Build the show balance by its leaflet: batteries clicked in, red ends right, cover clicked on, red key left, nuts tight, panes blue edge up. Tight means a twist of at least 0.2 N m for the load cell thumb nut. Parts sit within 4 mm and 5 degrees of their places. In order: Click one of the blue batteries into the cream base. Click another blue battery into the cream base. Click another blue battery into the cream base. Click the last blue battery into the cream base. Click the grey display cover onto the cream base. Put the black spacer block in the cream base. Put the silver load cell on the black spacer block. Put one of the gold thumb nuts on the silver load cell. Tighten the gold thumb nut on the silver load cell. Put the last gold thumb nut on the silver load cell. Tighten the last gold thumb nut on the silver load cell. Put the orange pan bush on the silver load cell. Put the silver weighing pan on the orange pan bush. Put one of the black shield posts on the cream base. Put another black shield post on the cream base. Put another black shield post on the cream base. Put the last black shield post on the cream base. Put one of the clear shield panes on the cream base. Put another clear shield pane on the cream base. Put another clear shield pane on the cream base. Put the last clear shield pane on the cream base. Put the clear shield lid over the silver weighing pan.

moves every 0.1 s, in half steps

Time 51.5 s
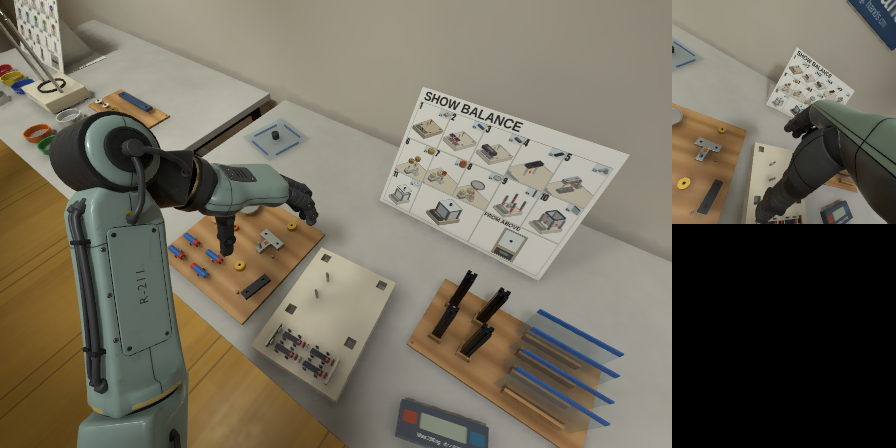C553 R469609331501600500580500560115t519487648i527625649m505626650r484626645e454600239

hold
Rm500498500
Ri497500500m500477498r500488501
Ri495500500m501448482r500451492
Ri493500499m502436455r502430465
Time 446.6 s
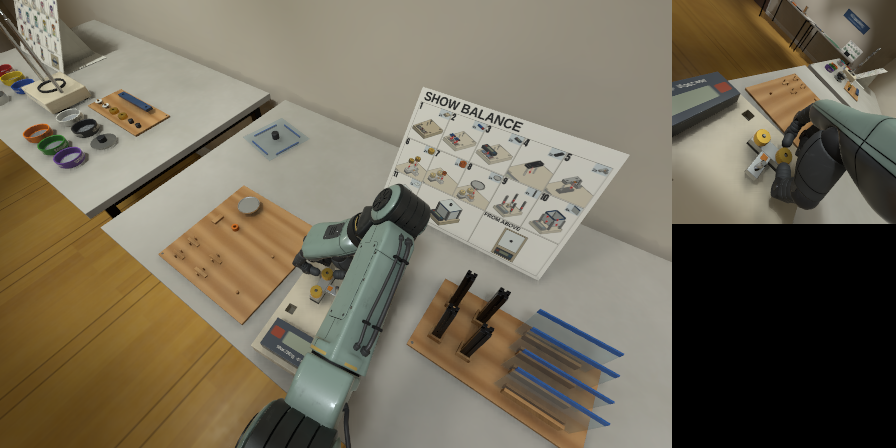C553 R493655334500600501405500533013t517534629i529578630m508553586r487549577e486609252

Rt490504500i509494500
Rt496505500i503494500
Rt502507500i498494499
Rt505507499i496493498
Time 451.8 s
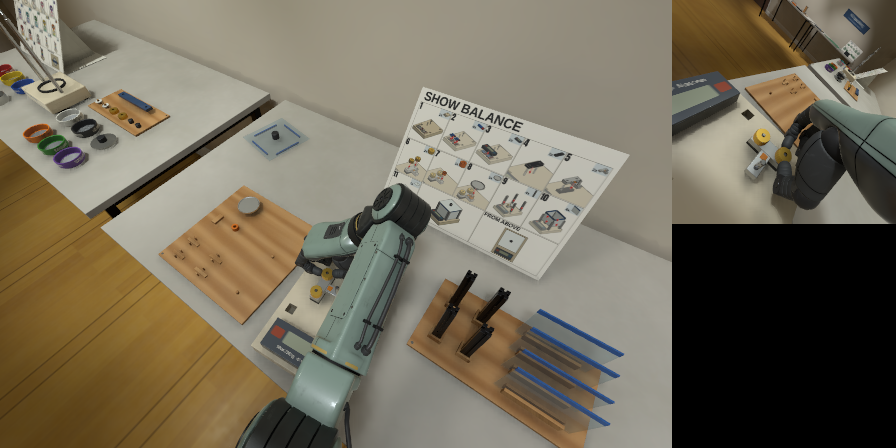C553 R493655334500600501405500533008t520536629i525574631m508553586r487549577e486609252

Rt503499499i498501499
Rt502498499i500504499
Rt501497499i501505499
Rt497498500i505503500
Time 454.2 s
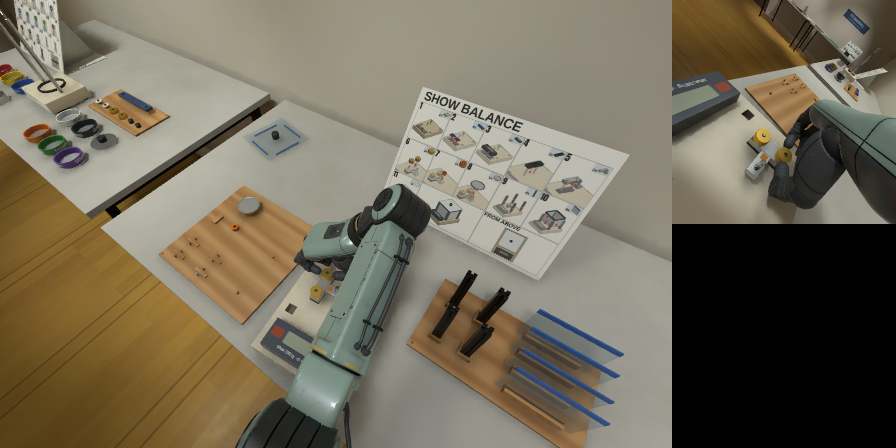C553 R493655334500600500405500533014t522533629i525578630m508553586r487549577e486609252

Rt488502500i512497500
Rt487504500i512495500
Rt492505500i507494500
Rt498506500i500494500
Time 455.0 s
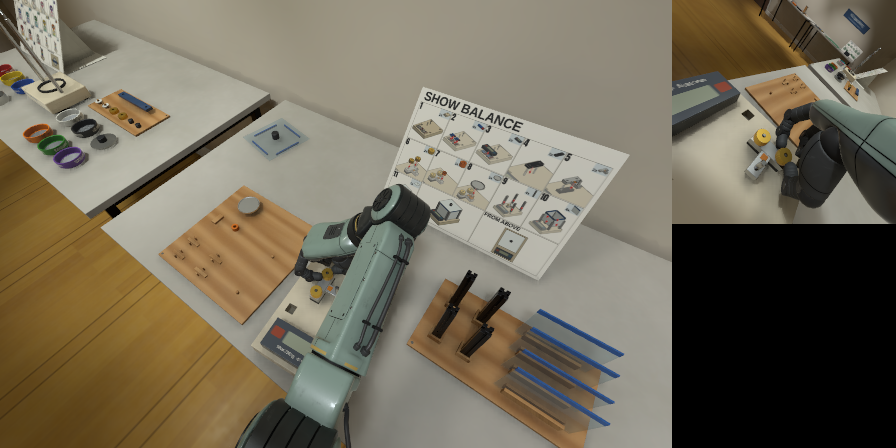C553 R493655334500600501405500533002t509540629i535569630m508553586r487549577e486609252

Ri496498498
Rt507502498i495498498
Rt508502498i494498498
Rt509502498i494498498
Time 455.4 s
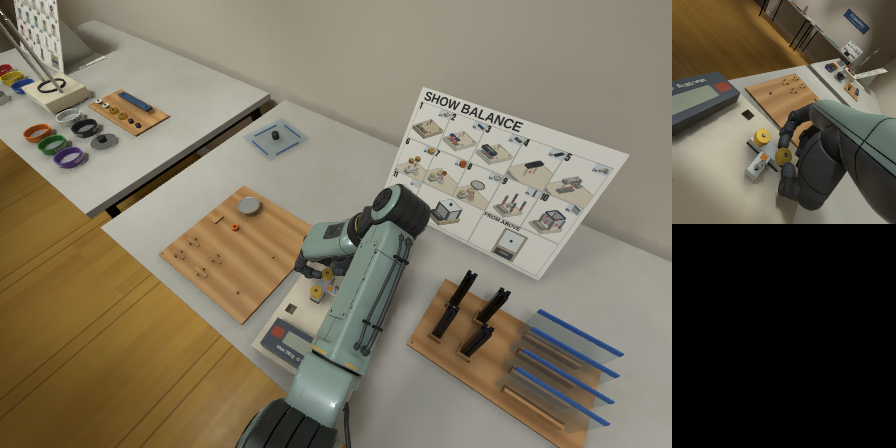C553 R493655334500600501405500533006t513538629i531572631m508553586r487549577e486609252

Rt509503498i495497498
Rt508503498i496496498
Rt507504498
Rt503498500i498502500
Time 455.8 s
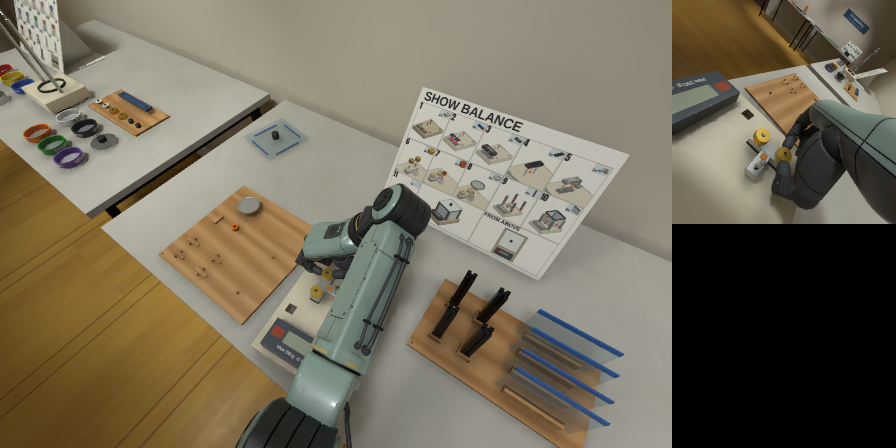C553 R493655334500600500405500533008t521536629i524574631m508553586r487549577e486609252

Rt502497499i500505500
Rt500498499i501504500
Rt496499499i506502499
Rt490501500i510498500
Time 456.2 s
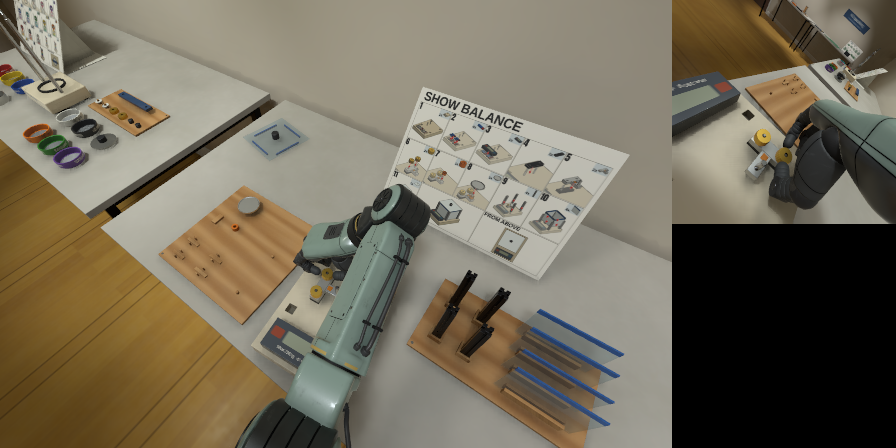C553 R493655334500600500405500533013t521533629i526578631m508553586r487549577e486609252

Rt486503500i512495500
Rt489505500i508494500
Rt496505500i503494500
Rt502507500i498494499
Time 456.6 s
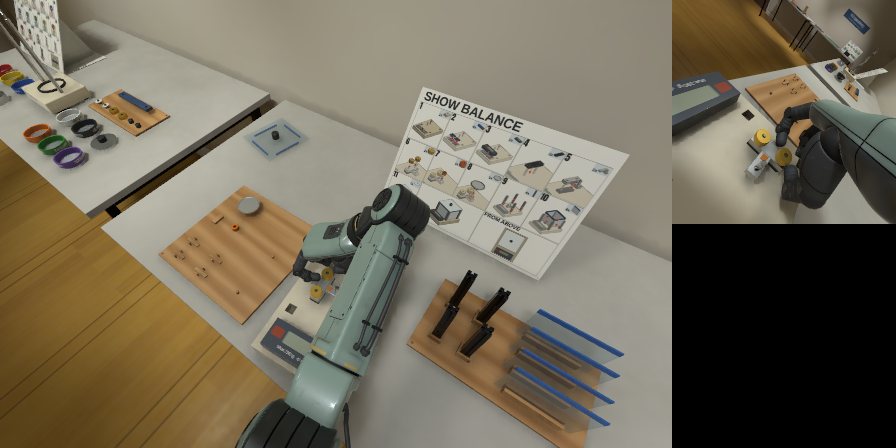C553 R493655334500600501405500533006t507538629i538572630m508553586r487549577e486609252

Rt505507499i496493498
Rt505505499
Rt505503499i497497499
Rt506502499i496498499
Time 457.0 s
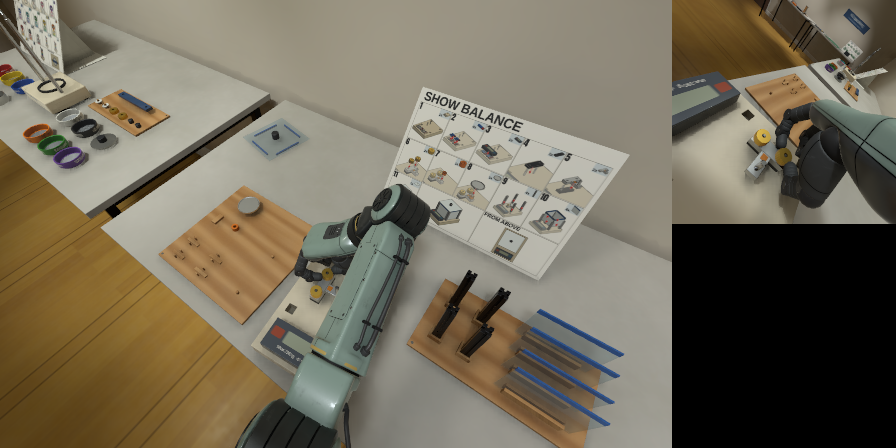C553 R493655334500600501405500533002t510540629i536569631m508553586r487549577e486609252

Rt507502498i495498498
Rt508502498i495498498
Rt508503498i494498498
Rt508503498i494497498
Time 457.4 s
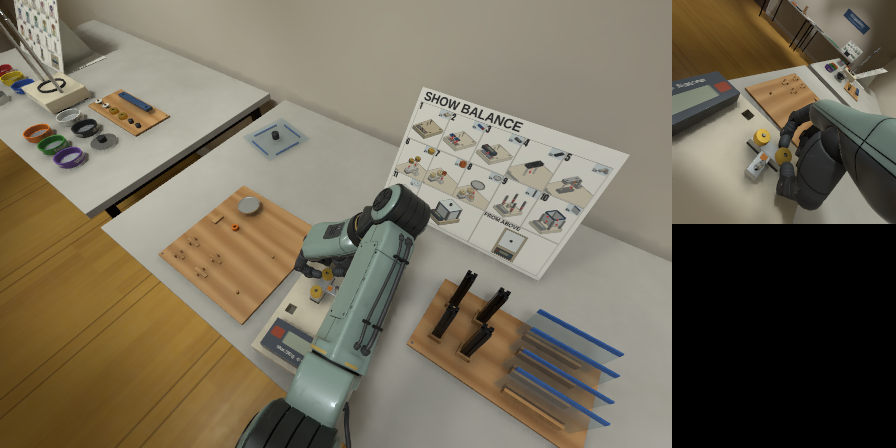C553 R493655334500600500405500533006t514538629i531572631m508553586r487549577e486609252

Rt508503498i495497498
Rt507504498i497496498
Rt504499499i498501499
Rt502498499i499504499
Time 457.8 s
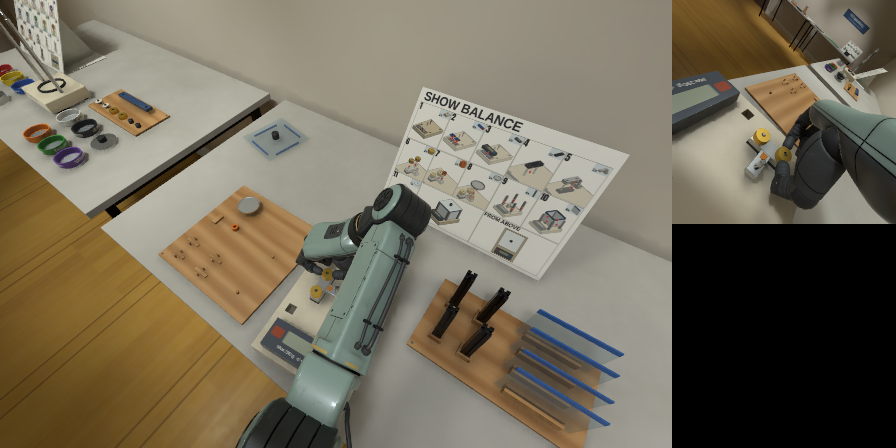C553 R493655334500600500405500533009t521536630i524574631m508553586r487549577e486609252

Rt501497499i500505499
Rt497498499i503503500
Rt492500500i509500501
Rt487503500i512496500
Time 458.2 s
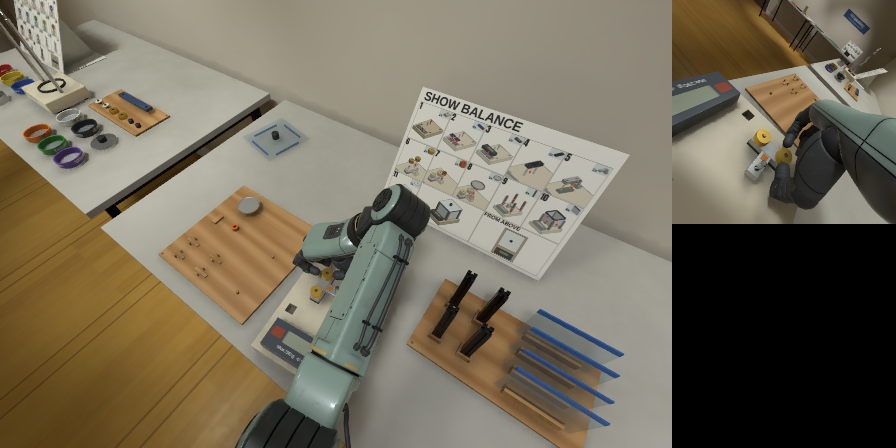C553 R493655334500600501405500533014t519533628i528578631m508553586r487549577e486609252

Rt488504500i511494500
Rt493505500i505494500
Rt500506500i500494499
Rt504507499i496493498
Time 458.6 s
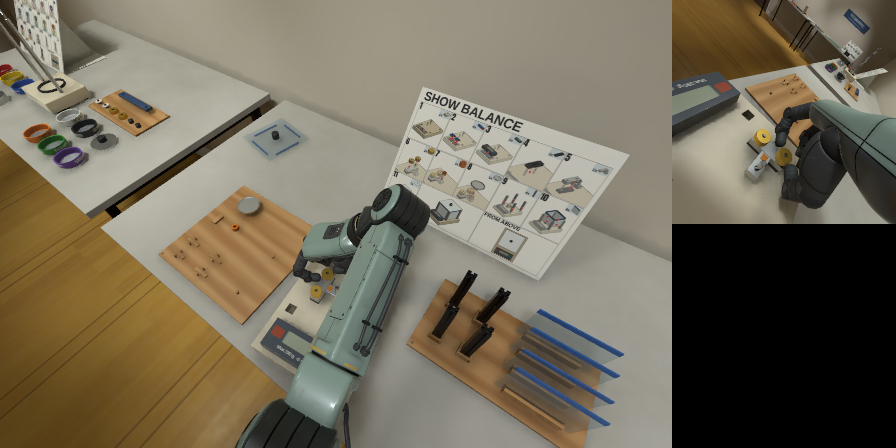C553 R493655334500600501405500533005t508538629i538571630m508553586r487549577e486609252

Rt506506499i496494498
Rt505504499
Rt505503499i496497499
Rt506502499i495498499
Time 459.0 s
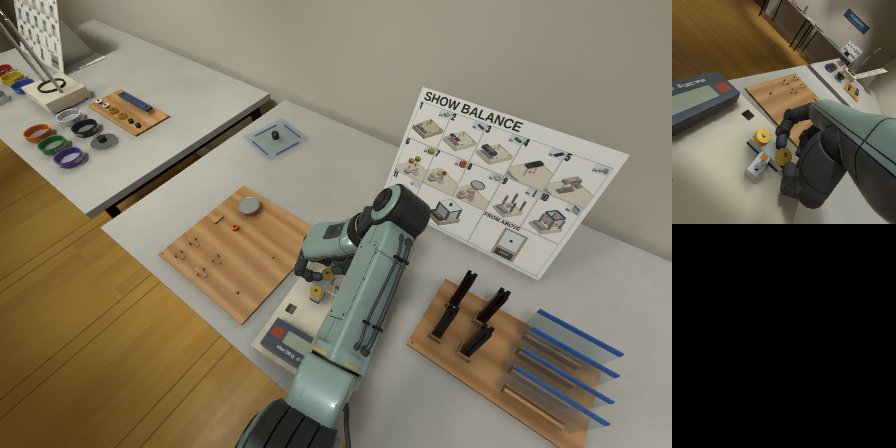C553 R493655334500600501405500533002t510540629i535569630m508553586r487549577e486609252

Rt507502498i494498498
Rt508502498i494498498
Rt509503498i495498498
Rt508503498i495497498
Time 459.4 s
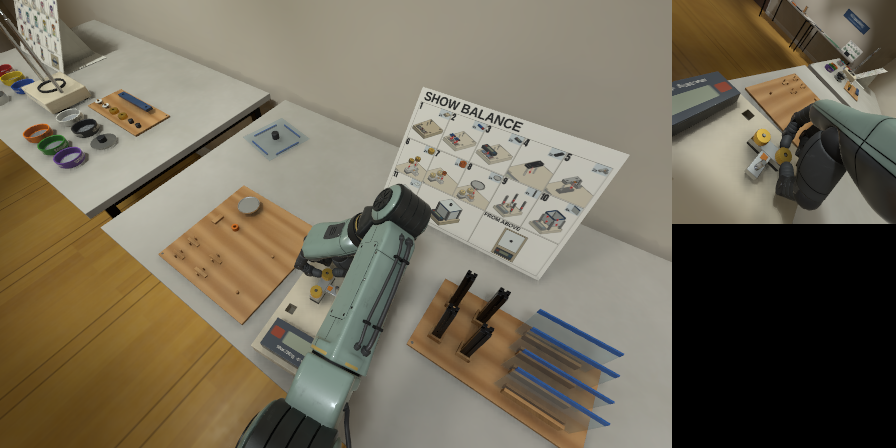C553 R493655334500600501405500533007t516537630i528573631m508553586r487549577e486609252

Rt507504498i496496498
Rt504499499i497500499
Rt503499499i499502500
Rt502498499i500505500
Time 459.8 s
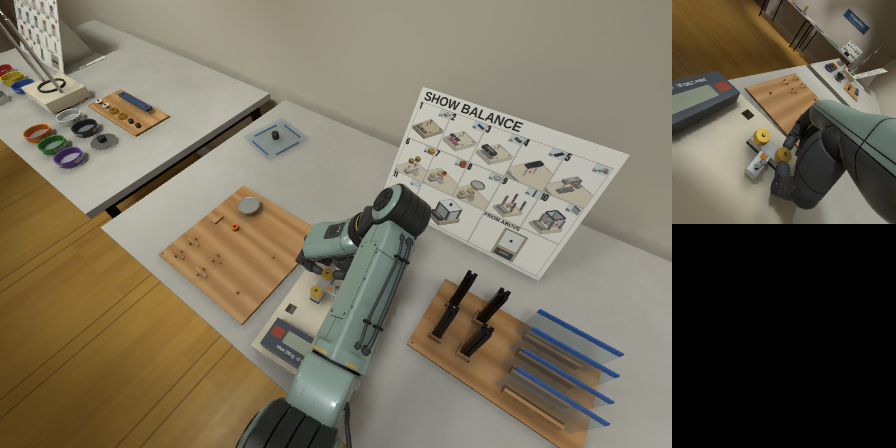C553 R493655334500600501405500533010t521535629i524575631m508553586r487549577e486609252

Rt500498499i502504500
Rt495499500i507501500
Rt489501500i511497500
Rt487504500i512495500
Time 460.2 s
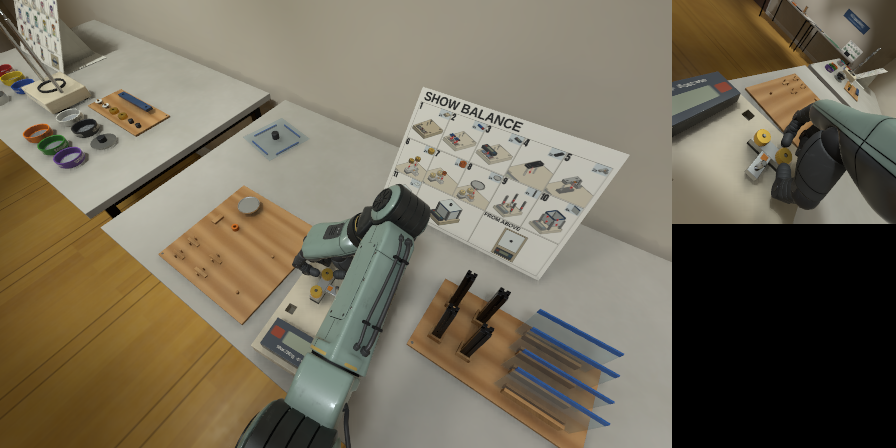C553 R493655334500600501405500533013t516533629i531577631m508553586r487549577e486609252

Rt490505500i507495500
Rt497506499i502494499
Rt503507499i497493498
Rt505507499i496493498
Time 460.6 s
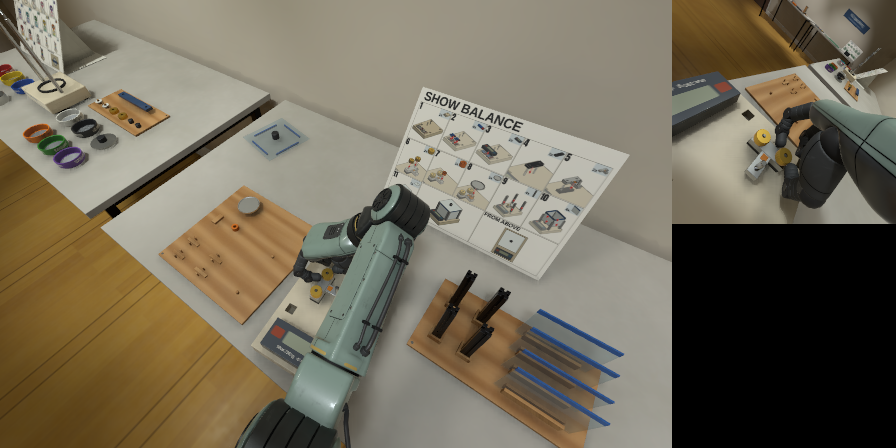C553 R493655334500600501405500533003t508540629i537570630m508553586r487549577e486609252

Rt505504500
Rt505503499i496497499
Rt506502499
Rt507502498i495498498
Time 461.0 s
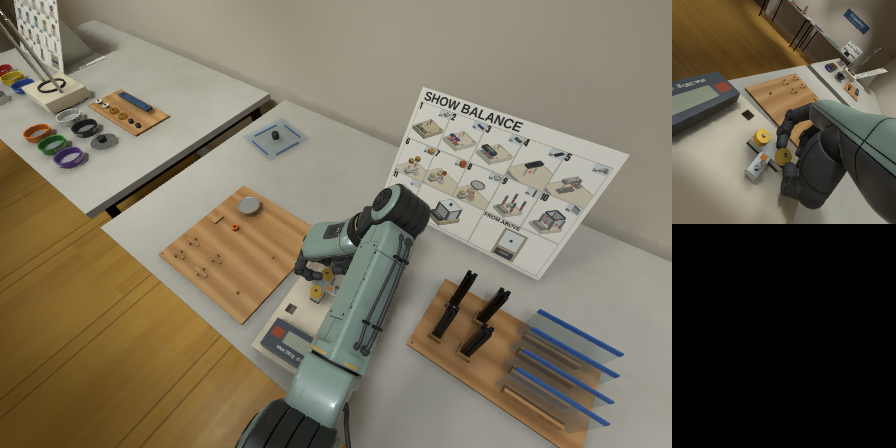C553 R493655334500600501405500533003t510540629i535570631m508553586r487549577e486609252

Rt509502498i495498498
Rt509503498i494498498
Rt509503498i494497498
Rt508503498i495496498
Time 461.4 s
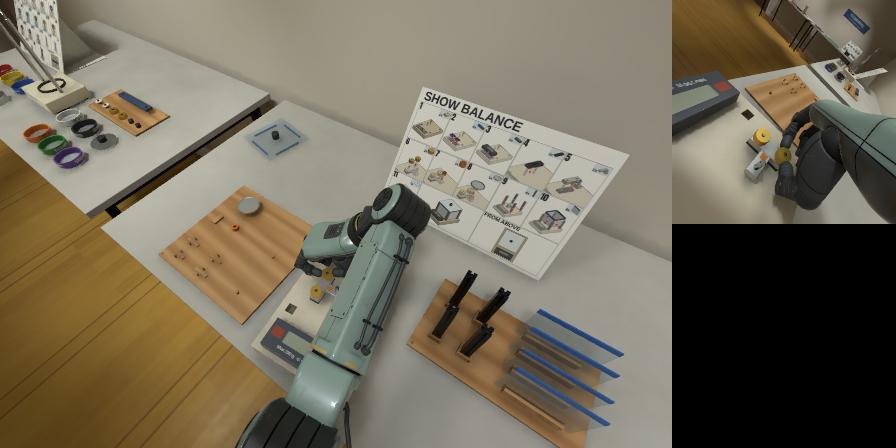C553 R493655334500600500405500533007t517537629i527574631m508553586r487549577e486609252

Rt507504498i497496498
Rt504499499i499501499
Rt502498499i500504500
Rt501497499i501504500
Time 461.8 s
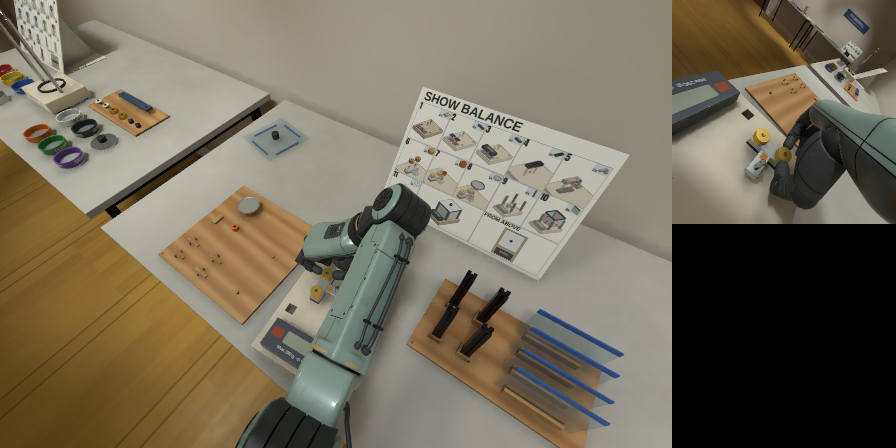C553 R493655334500600500405500533010t522535629i524575630m508553586r487549577e486609252

Rt496499499i504503500
Rt490500500i509499500
Rt486503500i512496500
Rt488504500i510495500
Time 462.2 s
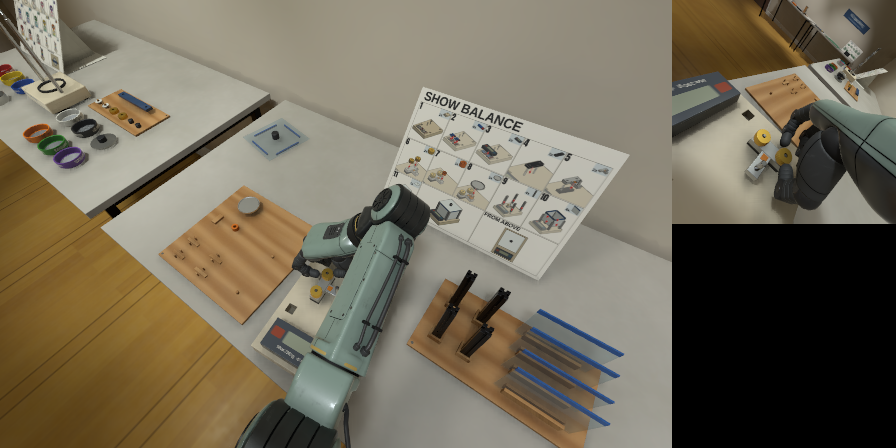C553 R493655334500600501405500533012t513534629i533577631m508553586r487549577e486609252

Rt495505500i504494500
Rt502506500i499493499
Rt505507499i496493498
Rt505505499
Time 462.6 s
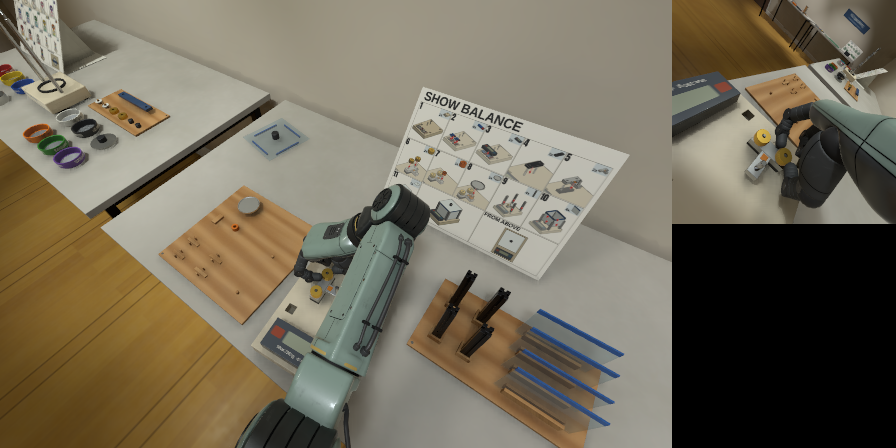C553 R493655334500600501405500533002t509540629i536569630m508553586r487549577e486609252

Rt505504499i497497499
Rt505503499i496497499
Rt506502499i495498499
Rt507502498i494498498
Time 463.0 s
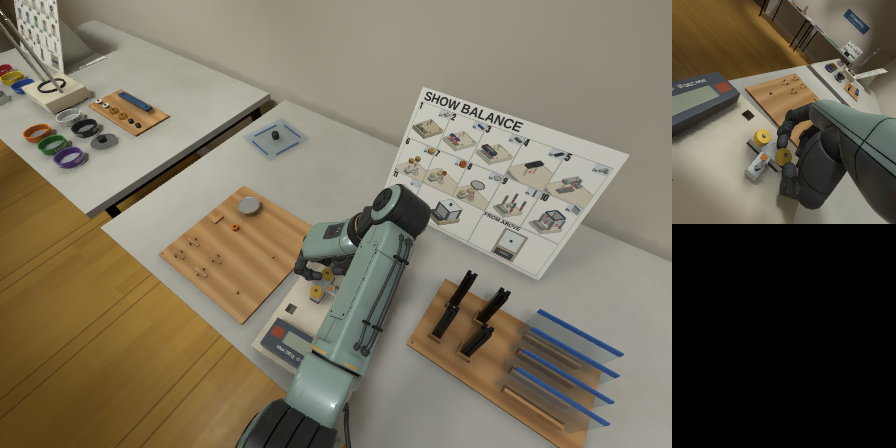C553 R493655334500600500405500533004t511539629i533571631m508553586r487549577e486609252

R500502500t508502498i494498498
Rt509503498i495497498
Rt508503498i495497498
Rt507504498
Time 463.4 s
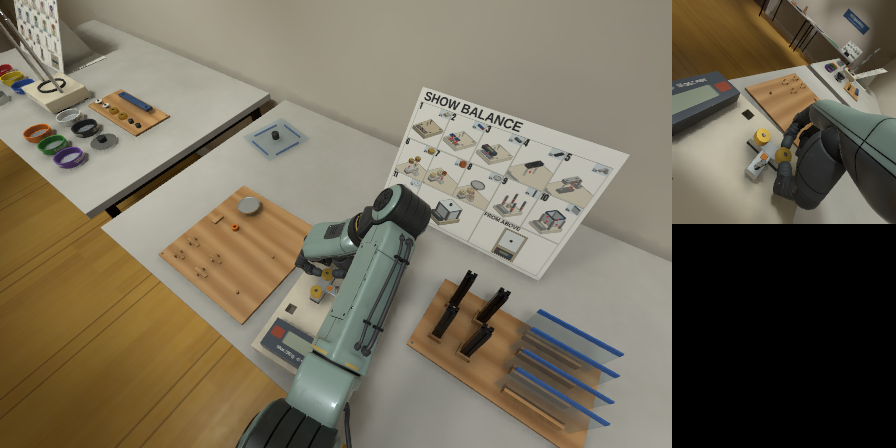C553 R493655334500600501405499533008t519536629i526574631m508553586r487549577e486609252

Rt504499499i498500499
Rt502498499i499503499
Rt502497499i500505499
Rt498498500i502504500
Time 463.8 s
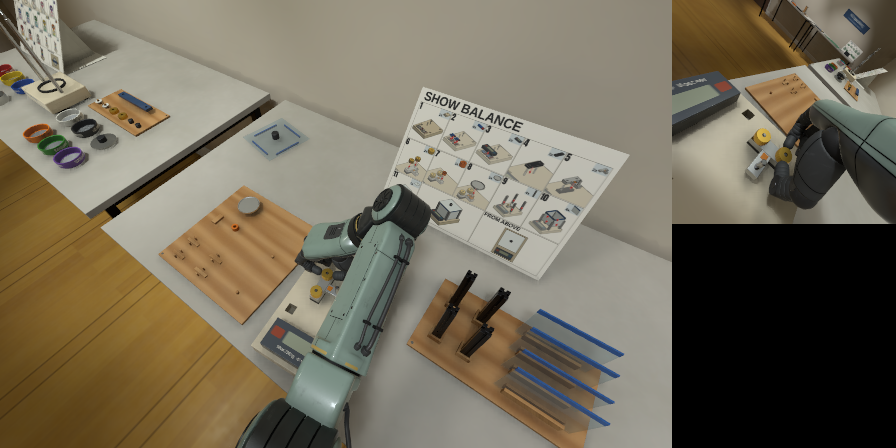C553 R493655334500600500405500533012t522534629i524577630m508553586r487549577e486609252

Rt493500500i508501501
Rt487502500i511497500
Rt487504500i512494500
Rt492505500i506494500
